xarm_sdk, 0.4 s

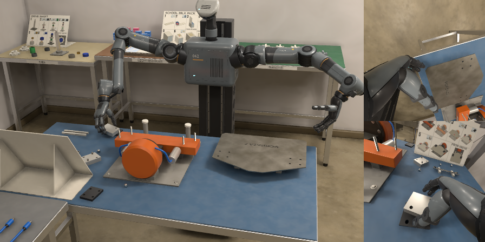R 502 -440 41, 4 34 -94, 97 -25 -5, 78, tips 17 0 123, 28 94 125, 6 94 125, -13 40 66. L 437 580 160, 41 -88 -26, 11 -24 97, 96, tips 17 13 122, 29 -106 123, 6 -107 125, -18 -107 121. Base. Camera 2335 511 990, -87 -26 -41, -28 96 -3
right.set_servo_cartesian([502.4, -440.5, 40.9, -176.8, -19.8, 74.6])
right.set_gripper_position(688)
right.move_thumb(16.9, -0.3, 123.5)
right.move_index(27.9, 93.7, 124.5)
right.move_middle(5.6, 94.0, 124.6)
right.move_ring(-13.1, 40.2, 66.4)
left.set_servo_cartesian([436.5, 579.7, 159.9, 105.1, -0.3, 24.9])
left.set_gripper_position(850)
left.move_thumb(17.0, 12.7, 121.9)
left.move_index(29.1, -106.0, 123.5)
left.move_middle(5.6, -107.0, 124.6)
left.move_ring(-18.0, -107.0, 121.0)
base.move(0.0, 0.0, 0.0)

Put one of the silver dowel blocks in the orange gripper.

right.set_servo_cartesian([502.5, -440.5, 36.4, -176.9, -19.8, 74.5])
right.set_gripper_position(689)
right.move_thumb(16.7, -0.1, 123.9)
right.move_index(27.8, 93.7, 124.5)
right.move_middle(5.6, 94.4, 124.9)
right.move_ring(-13.3, 40.2, 66.5)
left.set_servo_cartesian([436.5, 579.8, 159.8, 105.1, -0.3, 24.9])
left.move_thumb(16.8, 12.6, 122.0)
left.move_index(29.1, -105.9, 123.5)
left.move_middle(5.6, -106.9, 124.6)
base.move(0.1, 0.0, 0.0)
